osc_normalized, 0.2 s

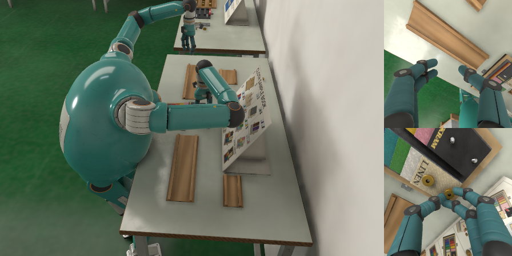R 391 1 908, 1 -1 -100, 96 26 0, 0, tips 0 -11 144, 12 17 146, -12 -5 141. L 449 380 1043, 0 0 -100, 13 -99 0, 40, tips 0 29 145, 12 -28 146, -12 -28 146. Base. Camera -58 -1113 1813, 26 72 -64, 94 -33 1

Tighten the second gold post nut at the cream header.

[0.000, 0.000, -0.002, -0.001, 0.001, -0.026, 1.00, 0.000, 0.000, 0.000, 0.000, -0.007, -0.004, 0.000, 0.000, 0.000, 0.000, 0.000, 0.000, 0.000, 0.000, 0.000, 0.37, 0.000, 0.000, 0.000, 0.000, 0.000, 0.000, 0.000, 0.000, 0.000, 0.000, 0.000, 0.000]
